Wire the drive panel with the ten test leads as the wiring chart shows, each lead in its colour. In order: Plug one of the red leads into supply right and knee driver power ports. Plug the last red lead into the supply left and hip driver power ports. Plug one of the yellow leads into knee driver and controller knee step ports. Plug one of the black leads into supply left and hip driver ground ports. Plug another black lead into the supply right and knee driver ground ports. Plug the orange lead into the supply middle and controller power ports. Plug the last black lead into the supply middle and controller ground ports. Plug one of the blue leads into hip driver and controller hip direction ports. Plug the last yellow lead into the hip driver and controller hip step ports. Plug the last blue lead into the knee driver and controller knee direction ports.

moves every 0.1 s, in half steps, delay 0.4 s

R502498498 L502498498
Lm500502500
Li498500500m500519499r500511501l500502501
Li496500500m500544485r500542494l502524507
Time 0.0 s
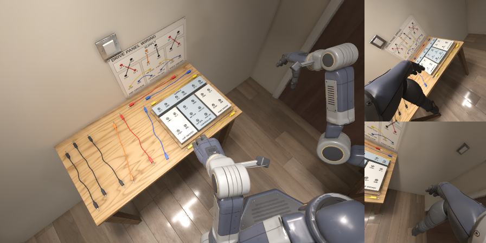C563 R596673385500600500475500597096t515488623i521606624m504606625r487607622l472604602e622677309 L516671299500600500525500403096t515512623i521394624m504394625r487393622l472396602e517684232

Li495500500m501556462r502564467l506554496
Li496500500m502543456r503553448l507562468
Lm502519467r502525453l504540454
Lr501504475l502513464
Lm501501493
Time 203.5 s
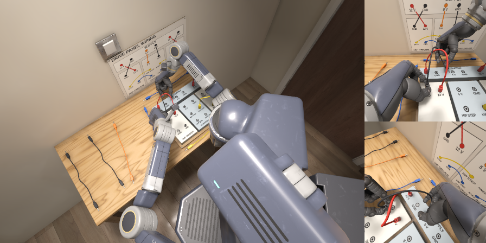C563 R471720396518584448413538531014t515526624i515567625m506543574r490540566l478539559e539698370 L472721368534582546580500440002t515465624i516443626m506455564r489457556l478459551e458686252

R502498502502508490500
hold
hold
hold
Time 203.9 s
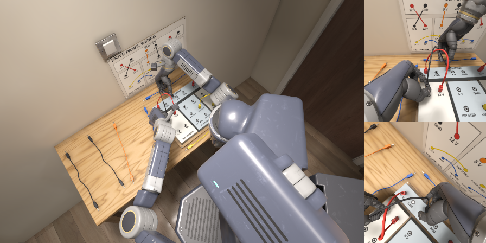C563 R472720399528581449427552544014t515526624i515567625m506543574r490540566l478539559e537694374 L472721368534582546580500440002t515465624i516443626m506455564r489457556l478459551e458686252

hold
hold
R502498498500500498500
hold
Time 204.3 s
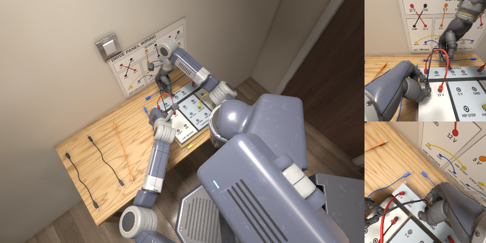C563 R472720400529580448431555547014t515526624i515567625m506543574r490540566l478539559e536693375 L472720368534582546580500440002t515465624i516443626m506455564r489457556l478459551e458686252

hold
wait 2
R502500500503506496500
R504504503506512491500
R503508505509516483500
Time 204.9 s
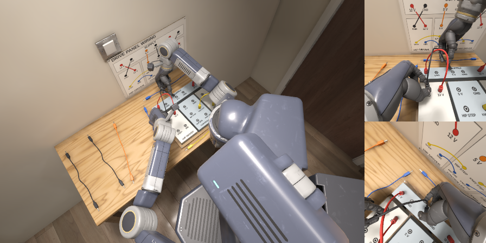C563 R472720400530580448431556547014t515526624i515567625m506543574r490540566l478539559e536692375 L472721368534582546580500440002t515465624i516443626m506455564r489457556l478459551e458686252

R505510507512520480500 Lt502493498
R505510507512524478500
R505510507512524478500
R503508505509520481500
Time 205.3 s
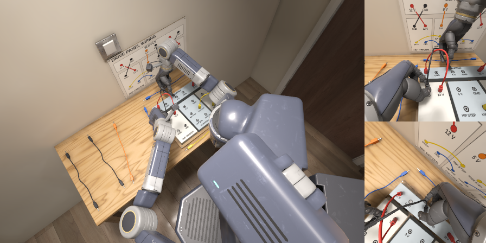C563 R473721400531580449437558552014t515526624i515567625m506543574r490540566l478539559e536692375 L472721368534582546580500440002t515465624i516443626m506455564r489457556l478459551e458686252

R504506503506514487500
hold
R502500498
hold
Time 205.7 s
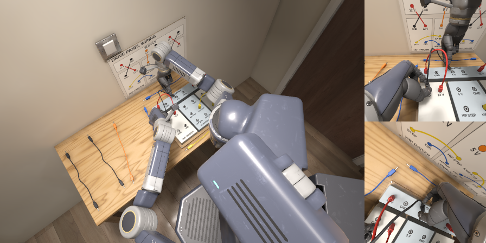C563 R474724403535579450458561567014t515526624i515567625m506543574r490540566l478539559e533691376 L472721368534582546580500440002t516466624i516443626m506455564r489457556l478459551e458686252

hold
R501500496506506499500t500502500i500499500
R501502494513512498500t500508498i501493498m500500499r500501499l500501499
R503504492517516495500t500503500i500498500m500500501r500501500l501500500
R503506492521520494500t500508498i501493498m500500499r500500498l501500499
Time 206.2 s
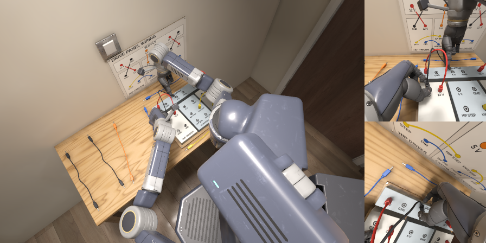C563 R474724403536578450463562570014t515526624i515567625m506543574r490540566l478539559e532690377 L472721368534582546580500440002t516466624i516443626m506455564r489457556l478459551e458686252

R505506493519518495500t500499500i500501500m500500501r500500501l500500501e507506495
R509508494513512498500t501506499i501495499m500500498r500500498l500500498
R511506498506506499500t500500502i500501502m500500501r500500501l500500501 Lt500493498
R509504497
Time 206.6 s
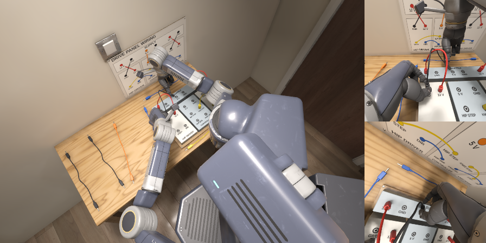C563 R474725403534582454470556577007t515531623i516563624m507543573r490541566l478539559e532692376 L472721368534582546580500440002t516466624i516443626m506455564r489457556l478459551e458686252

R507500497t499501501i499499501
Rt500505500i500495500
Rt500506500
Rt500506500i501494500
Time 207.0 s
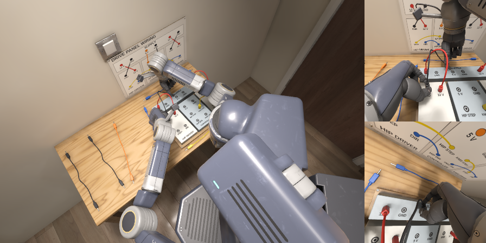C563 R475728402532585459479549585003t515534624i516562625m507543573r490540565l479539559e535694374 L472720368534582546580500440002t516466624i516443626m506455564r489457556l478459551e458686252

Rt500505498i501494498
Rt501511495i502487495m500500497r500500497l500500498
Rt502517493i503481492l501500497
R501496496m500500497r500500497
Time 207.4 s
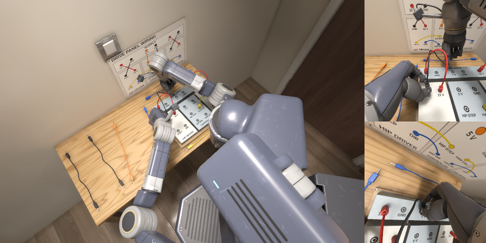C563 R476728402532585459479549585001t515536625i515561626m507543574r490540566l479539560e535694374 L472721368534582546580500440002t516466624i516443626m506455564r489457556l478459551e458686252

R498486498i503484494m500500497r500500497l501501497
R496480499m500500497r500500497
R496478499497496504500m500500497l500500498
R497478495497492508500m500500497r500500497l500500498
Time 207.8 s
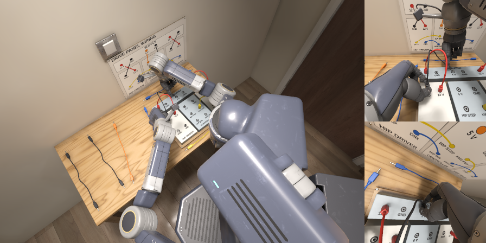C563 R476728402532585459479549585000t515537624i516559625m507543572r490540564l479539558e535694374 L472721368534582546580500440002t516466624i516443626m506455564r489457556l478459551e458686252

R497484491493486515500
R498490489490480521500m500500497r500501497l500501498
R498494489490478525500
R500494490489478527500t502517493m500500497l500501498
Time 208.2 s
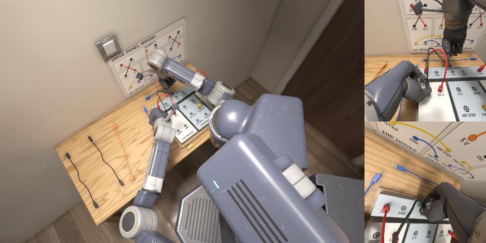C563 R475724402532585458478549584000t515537624i516559625m507543569r490540561l479540555e534693375 L472721368534582546580500440002t516466624i516443626m506455564r489457556l478459551e458686252

R500494488487476526500m500501498r499501498
R498494487487476526500
R498496487489476527500
R498494489489476527500t502517494m500501499r500502499l500501499e517510487
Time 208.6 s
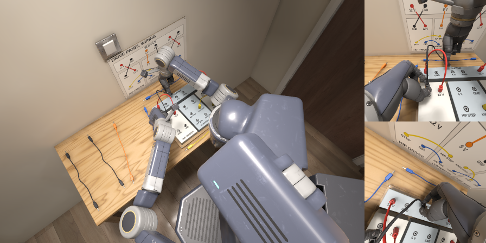C563 R474722400524587456457550575000t515537624i516559625m507544565r490541558l479540553e537695373 L472720368534582546580500440002t516466624i516443626m506455564r489457556l478459551e458686252

R498494489487476526500
R500494490487476526500
R500496490489476527500
R500496488489476527500
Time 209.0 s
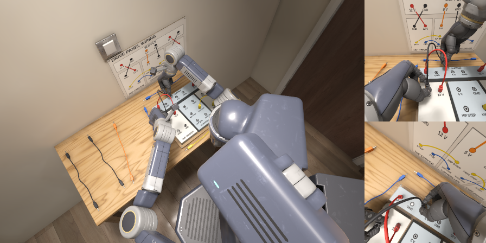C563 R473721398515587452434545561000t516537624i516559625m507545564r490542556l478541551e541699370 L472721368534582546580500440002t516466624i516443626m506455564r489457556l478459551e458686252

R498496487487476526500
R498494489487476526500
R498496489487476526500
R498496487489476527500
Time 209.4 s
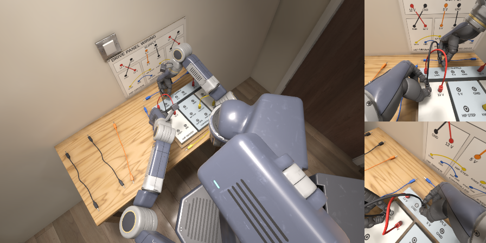C563 R472721396508584447417535543000t516537624i516559625m507545563r490543556l478542551e543701367 L472721368534582546580500440002t516466624i516443626m506455564r489457556l478459551e458686252

R498496487489478527500
R498496489487478526500
R497498491490478523500 Lt499493498
R497502491493482519500
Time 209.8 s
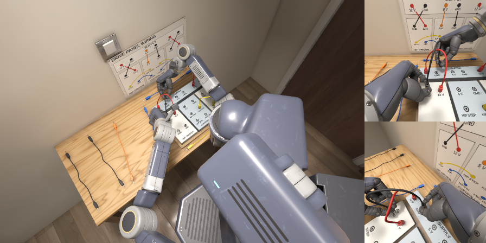C563 R471720393502580439405520523000t516537624i516559625m507545563r490543556l478542551e542702366 L472721368534582546580500440002t516466624i516443626m506455564r489457556l478459551e458686252

R499506494494490511500
R501508496
hold
hold
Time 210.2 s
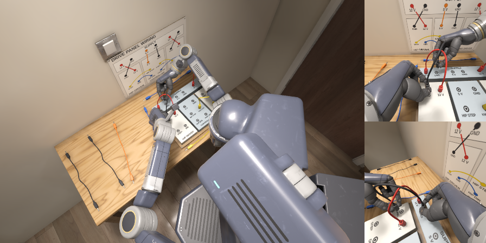C563 R470719392498575434400505508000t516537624i516559625m507545563r490543556l478542551e540703366 L472721368534582546580500440002t515466624i516443626m506455564r489457556l478459551e458686252

hold
R502500498494500499500 Lt502493498
R504502499486500500500
R504500499484500499500
R504500499486500500500
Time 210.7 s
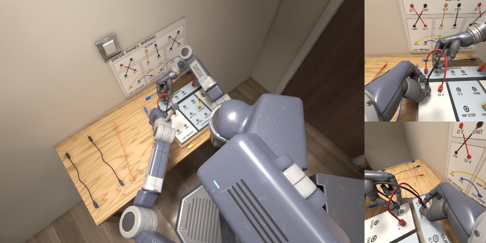C563 R470721391498573431400500503000t516537624i516559625m507545563r490543556l478542551e538703366 L472721368534582546580500440002t514466624i516443626m506455564r489457556l478459551e458686252

R504500499490500500500
hold
hold
hold
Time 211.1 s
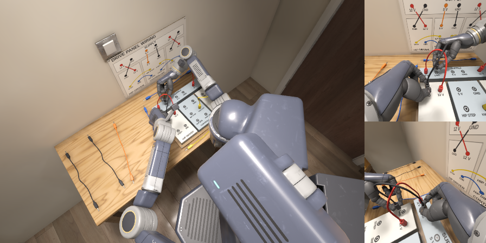C563 R470721391498567426400501503000t516537624i516559625m507545563r490543556l478542551e537702367 L472721368534582546580500440002t515466624i516443626m506455564r489457556l478459551e458686252

R501500496 L500502498
R501502496 L500504498502500500500
R500504498 L500508498504500503500
R500506498500498498500 L500510498
R500508498 L502512498502500500500
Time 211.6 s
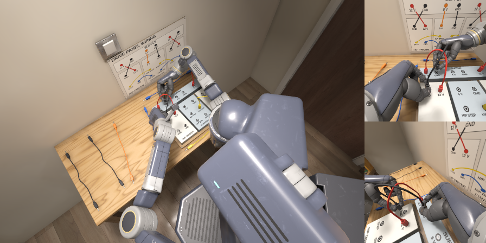C563 R470721391498563423400501503000t516537624i516559625m507545563r490543556l478542551e537702367 L472721368534582546580500440002t515466624i516443626m506455564r489457556l478459551e458686252

R502508498e504496503 L502512498
R503508496 L502508498
R502504498 L502504498
R500502498
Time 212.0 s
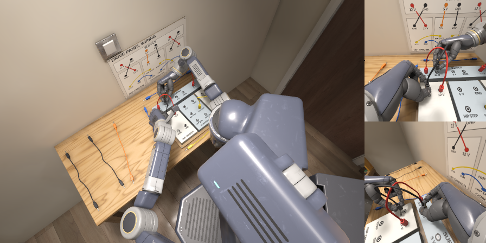C563 R470722391499563423400502503000t516537624i516559625m507545563r490543556l478542551e536702367 L472722369533582547580502441002t515466624i516443626m506455564r489457556l478459551e458687251

hold
Lt502491498i502510497m500500499
Lt502489497i502512496
Rt503521491i503480492r500500501l500500501 Lt503484495i503516494
